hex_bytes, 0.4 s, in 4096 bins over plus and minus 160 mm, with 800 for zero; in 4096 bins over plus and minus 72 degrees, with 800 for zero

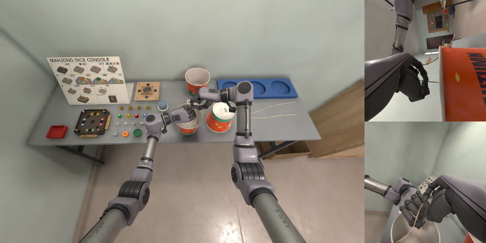R 54 552 368, -58 80 -15, -79 -51 34, 0, tips 13 43 109, 21 49 110, 5 45 62, -12 43 56, -28 40 50. L 54 621 396, 59 32 74, -78 44 44, 0, tips 15 -41 109, 21 -49 109, 5 -44 63, -12 -42 56, -28 -40 51. Base. Head 0 62. Camera 1596, 0 88 47, 100 0 0

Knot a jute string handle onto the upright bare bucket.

800800800800800800FFF8008008008008008008008008008008008008008008008048057938088007FEFFF8008008008008008008008008007FF7EE7FC800800800800800800800800
